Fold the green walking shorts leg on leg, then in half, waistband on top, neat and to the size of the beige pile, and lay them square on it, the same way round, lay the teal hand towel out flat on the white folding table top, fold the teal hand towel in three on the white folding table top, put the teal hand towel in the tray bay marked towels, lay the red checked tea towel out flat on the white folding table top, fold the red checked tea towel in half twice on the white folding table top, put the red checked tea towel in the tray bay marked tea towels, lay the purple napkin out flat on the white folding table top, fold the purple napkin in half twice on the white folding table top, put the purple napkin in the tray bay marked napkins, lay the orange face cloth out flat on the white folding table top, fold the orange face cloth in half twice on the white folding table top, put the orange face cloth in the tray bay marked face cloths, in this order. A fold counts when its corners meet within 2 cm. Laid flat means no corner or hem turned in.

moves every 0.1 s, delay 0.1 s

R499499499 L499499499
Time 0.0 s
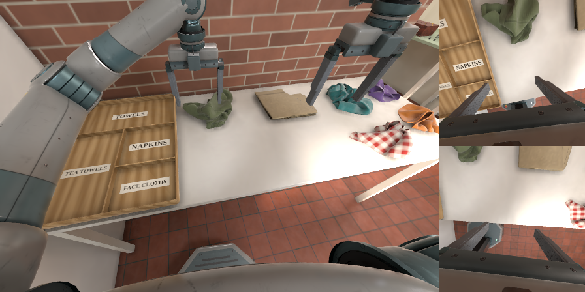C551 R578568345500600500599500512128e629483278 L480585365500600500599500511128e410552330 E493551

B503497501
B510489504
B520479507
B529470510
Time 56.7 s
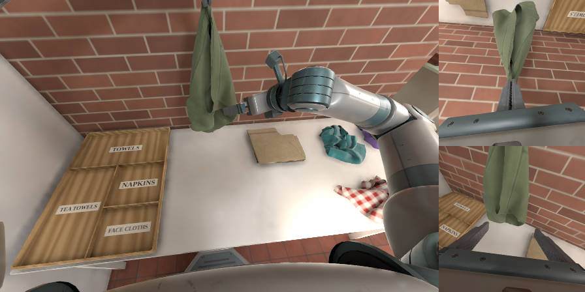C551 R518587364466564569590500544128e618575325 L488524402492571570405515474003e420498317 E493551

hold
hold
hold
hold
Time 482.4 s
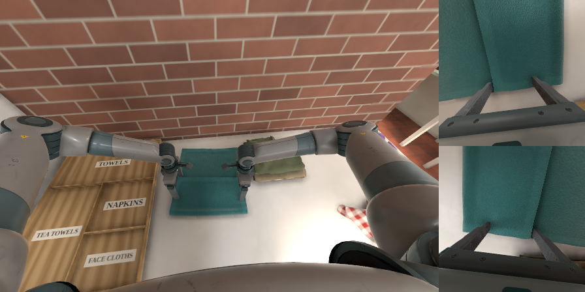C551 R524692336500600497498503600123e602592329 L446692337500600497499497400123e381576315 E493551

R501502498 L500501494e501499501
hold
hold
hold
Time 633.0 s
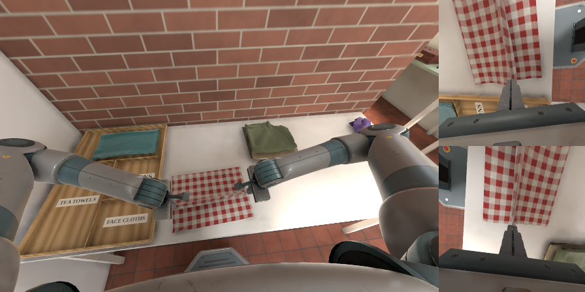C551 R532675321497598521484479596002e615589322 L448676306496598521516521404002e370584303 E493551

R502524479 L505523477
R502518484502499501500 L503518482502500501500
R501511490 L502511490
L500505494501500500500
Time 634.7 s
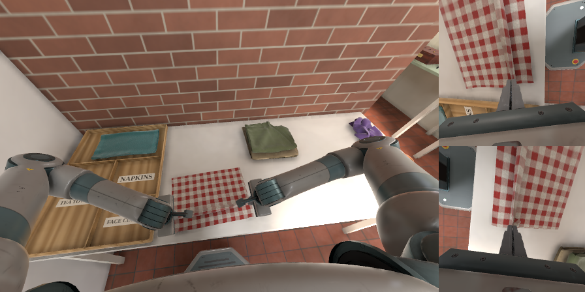C551 R533684314496597524483476596002e615597318 L449685299496597524516524404002e373596301 E493551

R499473516498500499500 L497472515498500499500
R498467523497500499500 L496467521496500499500
R497463529496500499500 L495463528496500499500
R496462534496500499500 L494461532496500500500e490452511
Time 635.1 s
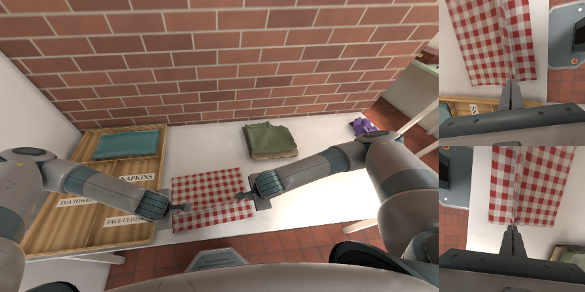C551 R533676320497598522483478596002e616590322 L448677304497598521516522404002e370587303 E493551

R494459540495500499500 L492459538496500500500
R492456545495501499500 L492457542495500500500
R491455550495501500500 L493456546495500499500
R492457553495500500500e492460516 L494457549495499499500
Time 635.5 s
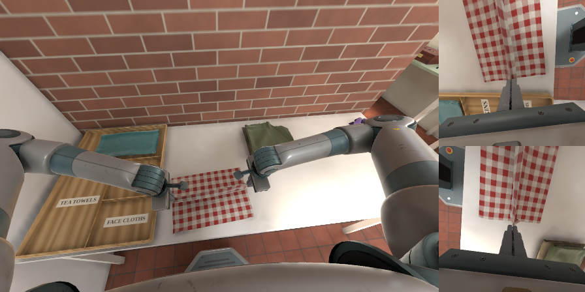C551 R531666331498599517483483597002e615581326 L446666314497598517516518403002e368575305 E493551

R494465554495500499500 L494464552495499499500
R494473555496500499500 L494473553495500499500
R492483554496500499500 L494484553496500499500
R491490553497500500500 L494492552497500499500
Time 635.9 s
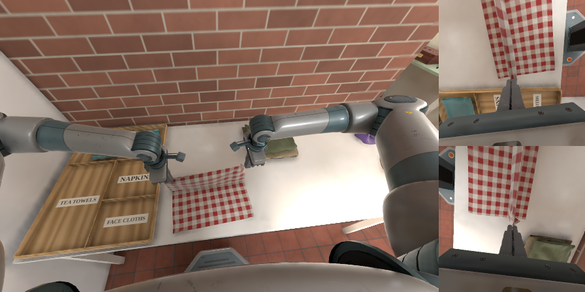C551 R529654349499599511483489598002e611569331 L444654332498599510516511402002e367561307 E493551

R491494552497500500500 L494496552497500499500e512491511
R492496551497500500500 L494497550497500500500
R493496544 L495497543498500500500
R494497535498500499500e479496511 L496497534499500500500
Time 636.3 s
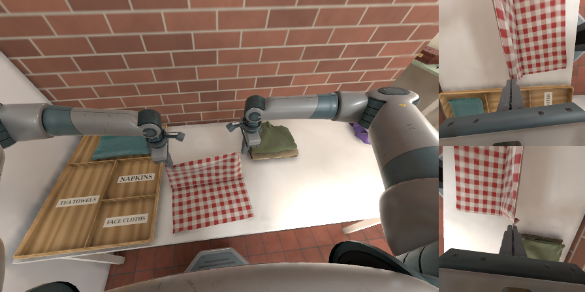C551 R526652364499600507483493598002e607567334 L443653346499600507516507402002e370559309 E493551

R496498522 L497497521
L499498510500500500500
hold
L500499500
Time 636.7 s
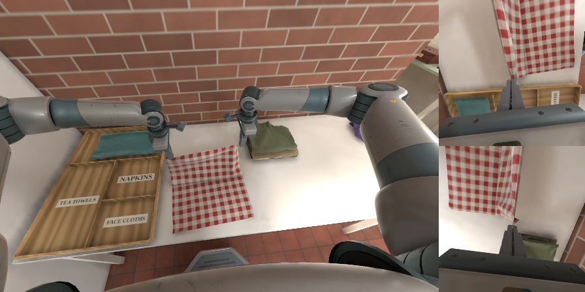C551 R525651373500600505483495598002e602566336 L441652355499600505516505401002e372558311 E493551

hold
hold
hold
L500499499
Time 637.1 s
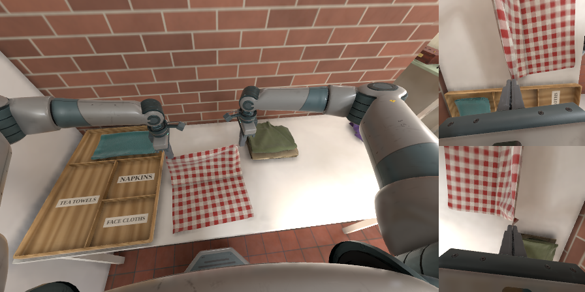C551 R525651373500600505483495598002e601566337 L441652355499600505516505402002e372558311 E493551

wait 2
R502502493 L501502493
R503506486 L501505486
R504510474501500501500 L503509473501500500500
R505511462503500501500 L504510462502500500500
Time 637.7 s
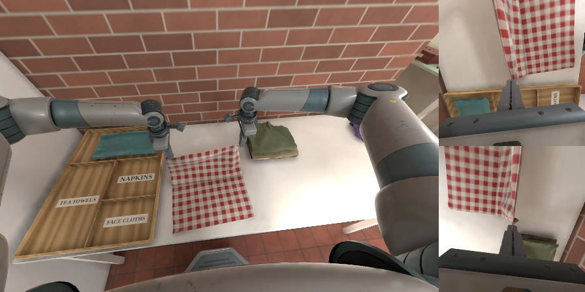C551 R525652372500600505483495598002e602567336 L442653354499600505516505402002e372559311 E493551

R507512452504500501500 L507510451504500500500
R508511445505500501500 L509510444505500501500
R509512443505500501500e520511487 L510511441505500501500e494514493
R510514443505500501500 L510513443505500501500e498517496
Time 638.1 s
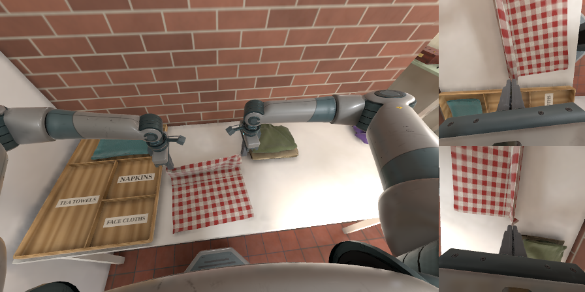C551 R527656359499600509483491598002e608570333 L443656341498600509516509402002e369562308 E493551

R510518445505500501500 L510518447505500501500e501521498
R510521448504500501500 L510522452504500500500
R510526450504500501500 L509526456504500500500
R509529453504500501500 L508528459504500500500
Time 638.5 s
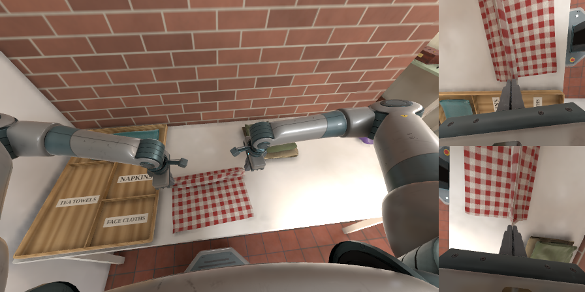C551 R530661343498599515484485597002e614575329 L446661325497599515516515402002e368568307 E493551

R507531456 L506530461504500501500
R505530460503500500500 L505530462504500501500
R504529463503500500500 L505530465
R503528465 L505529466503500500500
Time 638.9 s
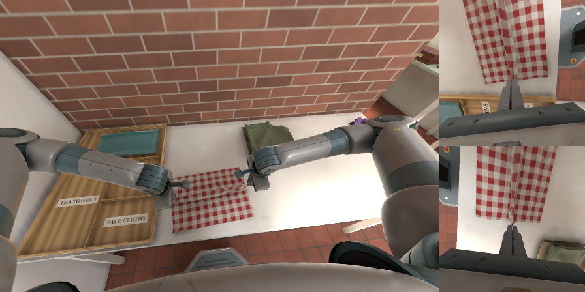C551 R532671329497598519484481597002e616584324 L448671313497598519516519403002e370579306 E493551

R504526467502500500500 L505527469502500500500
R504524470 L504526471e509530494
R504521474501500501500e501519490 L504522476501500500500e508524495
R503517479501500501500e501514492 L503518481501500500500e507519496
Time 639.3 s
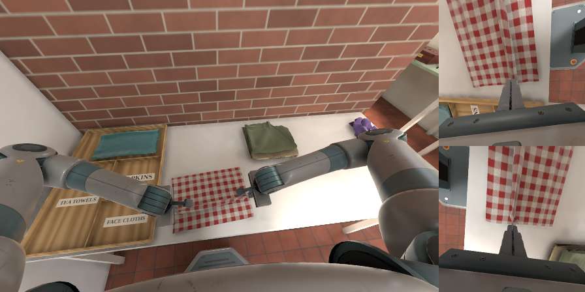C551 R534679319497598521484479596002e616593320 L450680303496598521516522404002e373590303 E493551

R503511487 L502512488
R502507492
hold
hold
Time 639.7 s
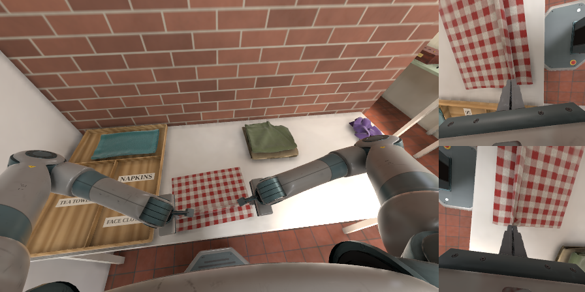C551 R535684314496597522484478596002e617596318 L451684298496597522516522404002e374595302 E493551

hold
R500499499 L500499499
hold
R500502496 L501501495
R501506492 L501505490
R502511486 L502510483
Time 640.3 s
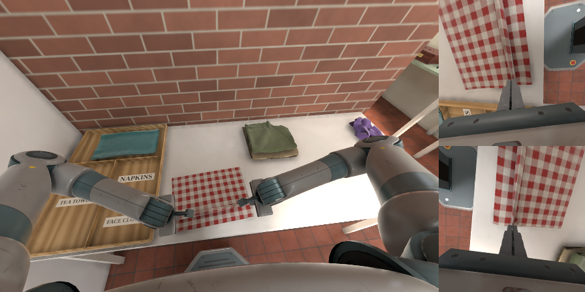C551 R535685314496597522484478596002e617597317 L451685298496598522516522404002e375596302 E493551

R503515483 L502513479
R503514483 L502513479
R503511485 L501512482
R501507489 L501508487
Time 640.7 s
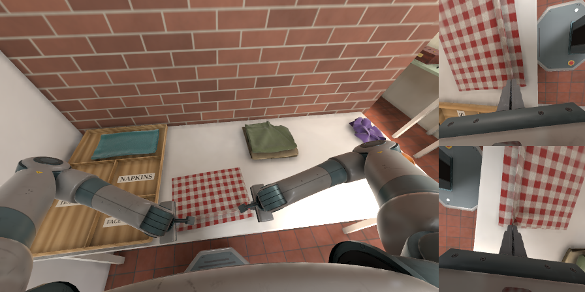C551 R535688310496598522484478596002e617600316 L451688293496597522516522404002e375601300 E493551

hold
hold
hold
hold
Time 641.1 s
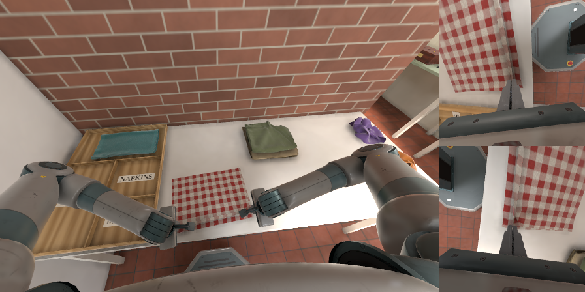C551 R536690307496597522484478596002e617602314 L452690290496597522516522404002e376603299 E493551

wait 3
R501499499501500500500 L500500498
R502499494502500500500 L501499494502500501500
R503498489504500500500 L502498489504500501500
R503498489 L502498489504500501500
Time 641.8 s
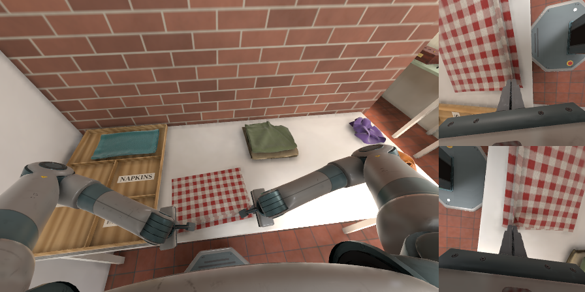C551 R536690307496597523484477596002e617603314 L452690290496597522516523404002e376604298 E493551

hold
hold
hold
hold
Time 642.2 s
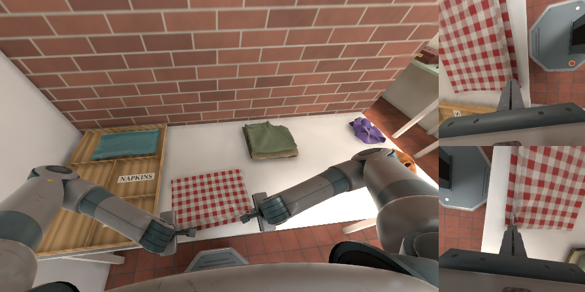C551 R537690304496597525484474595002e617605313 L452690287496597526516526405002e378607298 E493551

hold
hold
R501498495499500500514 L500498495499500500515
R502497492497500500530 L500497491497500499530
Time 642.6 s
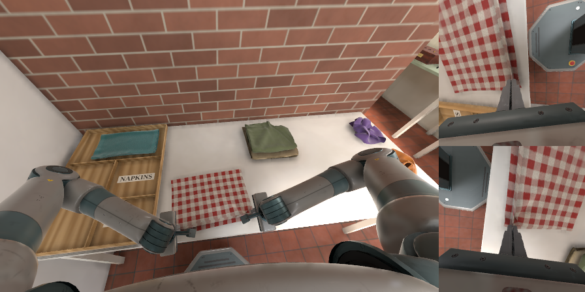C551 R537690304496597525484474595003e617605312 L452690287496597525516526405003e378607297 E493551

R502494488493500499500 L501494487492500499500e497490504
R502491487489500498500 L502490488489500498500e495482508
R501483496485500497500 L501483498485500498500
R499476508484500497500 L499476510484500497500
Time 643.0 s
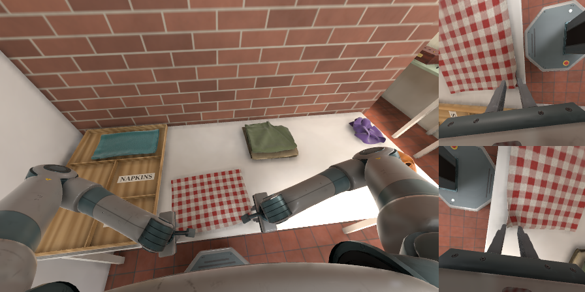C551 R537689302497598520484480597032e618603313 L453689284496598519516520403032e377605298 E493551

R497471519485500498500 L498471521485500497500
R496471523488500498500 L497471524488500498500
R496479517492500499500 L498478518492500498500
hold
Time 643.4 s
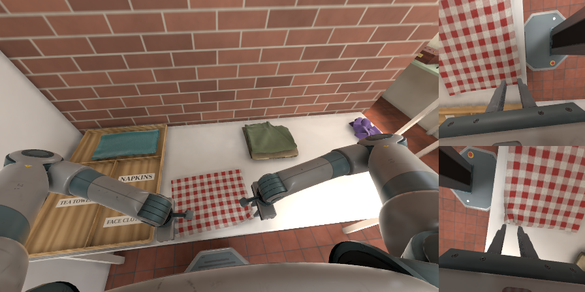C551 R537682305500600504483496599032e618593319 L452682289499600504516504401032e373592303 E493551

R499494503
R499497500
hold
hold
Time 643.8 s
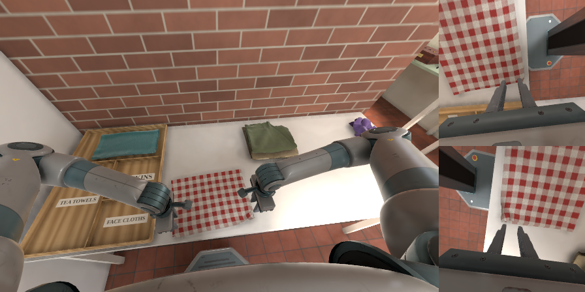C551 R536679308500600500483500599032e617590321 L452679291500600500516500401032e372588304 E493551

R492499498500504500500e491502506 L497499509500504500500
R482498495500509500504e482507510 L494499518500509500504
R471496491500515500500 L491496530500515500500
R462495489500519500500 L489494538500519500500
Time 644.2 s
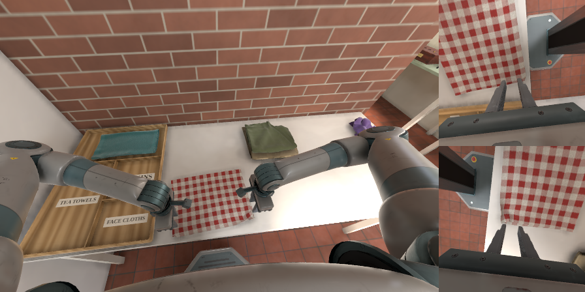C551 R534678308500600500487500599036e615591322 L451678293500600500513500401032e371586304 E493551

R458495487500522500500 L489493542500521500500
R457495487500523500500 L489493543501523500500
R456496486500523500500 L489494543501523500500
R455496486500523500500 L489494542501524500500e501470509
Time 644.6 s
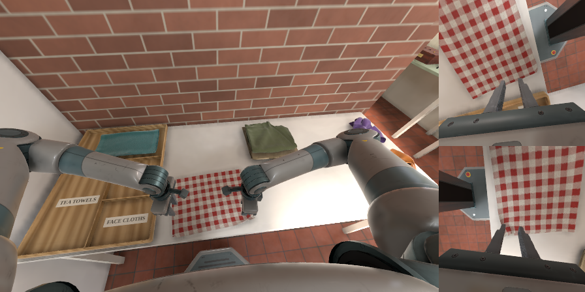C551 R521677304500600500512500599036e600600326 L448677307500600500488500401036e370575307 E493551

R454497485500523500500 L490495539500523500500
R454497485500524500500 L491495535500523500500
R455498485500524500500 L492496531500523500500
R456499486501524500500e452523498 L492496529501524500500
